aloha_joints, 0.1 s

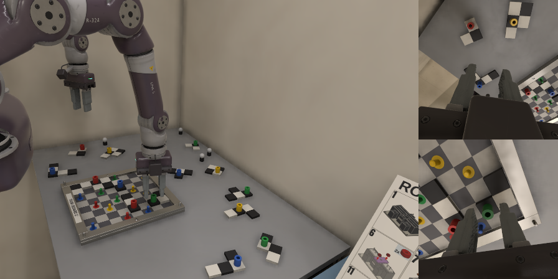R joints -20 53 22 91 -1 15 127, 430 -56 49, 0 0 -100, 96 -29 0, 34. L joints 30 18 24 116 0 21 4, 333 349 202, 0 0 -100, 57 -82 0, 36. Torso joints 819. Base. Camera 132 -739 533, 53 75 -39, 83 -55 7
[0.531, 0.319, 0.425, 2.026, 0.004, 0.366, 0.077, 0.38, -0.345, 0.926, 0.376, 1.583, -0.014, 0.258, 2.222, 0.36, 0.819, 0.000, 0.000, 0.000]

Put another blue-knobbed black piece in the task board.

[0.530, 0.319, 0.425, 2.026, 0.004, 0.366, 0.078, 0.38, -0.323, 0.865, 0.370, 1.623, -0.016, 0.287, 2.153, 0.36, 0.819, 0.000, 0.000, 0.000]
